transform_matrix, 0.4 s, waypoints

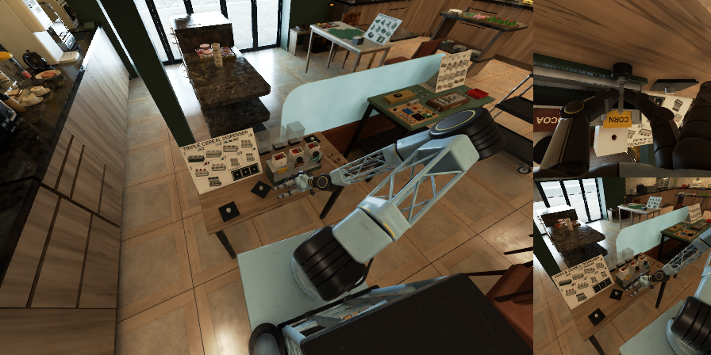R 573 -136 61, 67 39 -64, -50 86 0, 4, tips 0 -16 176, 30 124 158, 0 11 178, -30 123 158. Base. Camera 10 181 937, 57 -18 -80, -30 -96 0
matrix: -0.549 -0.503 0.668 0.573 -0.323 0.864 0.386 -0.136 -0.771 -0.003 -0.636 0.061; gripper: 0.004; thumb: 0.000 -0.016 0.176; index: 0.030 0.124 0.158; middle: 0.000 0.011 0.178; ring: -0.030 0.123 0.158
base: 0.000 0.000 0.000

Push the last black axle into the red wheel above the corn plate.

matrix: -0.552 -0.493 0.672 0.573 -0.316 0.870 0.379 -0.136 -0.772 -0.003 -0.636 0.061; gripper: 0.000; thumb: 0.000 -0.001 0.168; index: 0.030 0.111 0.168; middle: 0.000 -0.014 0.164; ring: -0.030 0.111 0.168
